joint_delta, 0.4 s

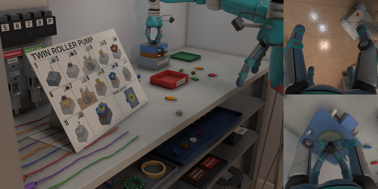R joints 86 85 -100 44 115 -85 -64, 442 -699 130, 0 -1 -100, 79 61 -1, 19, tips 0 -18 121, 16 0 121, 0 15 121, -16 0 121. L joints 88 69 -50 105 -72 112 -30, 418 280 266, 0 0 -100, 0 -100 0, 126, tips 0 73 123, 73 0 123, 0 -73 123, -73 0 123. Torso joints 409. Base. Camera 808 845 484, -18 -91 -37, -98 19 1

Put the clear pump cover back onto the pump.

R496498500498502503499507t500496501i504500500m500504500r498500500 L501499500499500500500500 B500500500
